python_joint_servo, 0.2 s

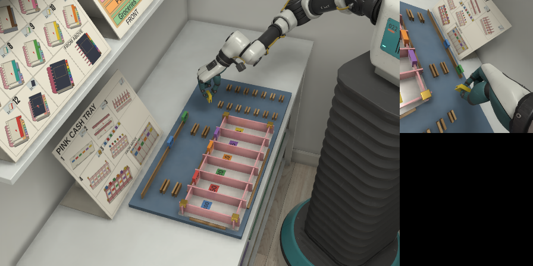R joints -17 56 110 26 -56 46, 407 -473 117, 3 -1 -100, 94 -34 3, 0, tips 15 35 124, 16 56 125, 7 45 63, -10 42 56, -22 41 51. Torso joints 457. Base. Camera 1215 637 1261, -41 -59 -70, -81 58 -2
arm.servo_j([-0.290, 0.986, 1.927, 0.452, -0.976, 0.810])
arm.gripper.move(0.000)
arm.move_thumb(0.015, 0.035, 0.124)
arm.move_index(0.016, 0.056, 0.125)
arm.move_middle(0.007, 0.045, 0.063)
arm.move_ring(-0.010, 0.042, 0.056)
arm.move_little(-0.022, 0.041, 0.051)
torso.move(0.457)
base.move(0.000, 0.000, 0.000)

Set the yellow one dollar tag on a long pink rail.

arm.servo_j([-0.169, 0.758, 1.966, 0.259, -1.224, 0.841])
arm.move_thumb(0.017, 0.047, 0.120)
arm.move_index(0.018, 0.045, 0.122)
arm.move_middle(0.007, 0.044, 0.063)
arm.move_little(-0.021, 0.041, 0.051)
